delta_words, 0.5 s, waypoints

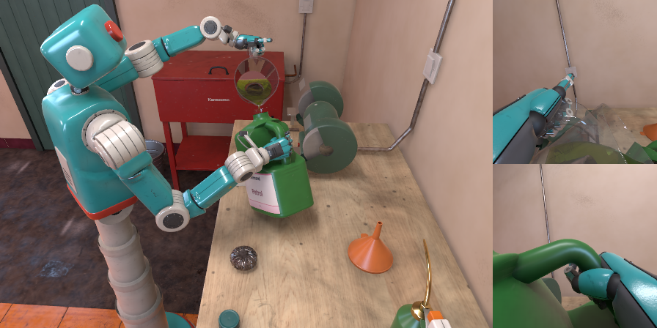R 104 501 783, 45 21 87, 81 -50 -30, 0, tips 24 43 67, 13 23 47, 4 22 47, -6 19 44, -14 19 43. L 42 344 939, 49 66 -57, -85 25 -46, 0, tips 42 -63 52, 14 -25 42, 3 -25 40, -8 -25 38, -19 -29 37. Camera 1657, -1 60 80, 100 1 0

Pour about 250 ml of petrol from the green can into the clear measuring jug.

R up 1 tipleft 1t499504497i502507488m500507490r499509491l500509486 L up 1 tipaway 0t500500500i501498497m500498496r500498497l500499499
